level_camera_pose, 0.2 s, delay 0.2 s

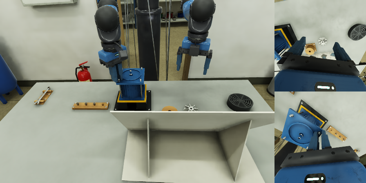R -104 358 541, 0 100 0, -75 0 -67, 14. L 202 356 573, 0 100 0, 92 0 -38, 94. Camera 525, -4 63 78, 100 6 0
R474590385500600500425500433014 L550589393500600500592500462094

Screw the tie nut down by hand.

R474589385500600500441500419014
